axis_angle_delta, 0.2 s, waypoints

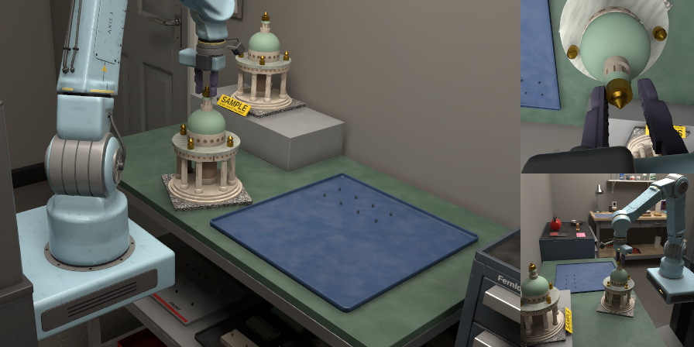R 468 164 264, 1 0 -100, -37 93 0, 27. Camera -429 -1001 729, 61 67 -42, 75 -66 5

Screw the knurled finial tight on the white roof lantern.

position: -0.1 0.2 -0.1; rotation: 0.06 0.04 -1.00 1.4; gripper: 3.5
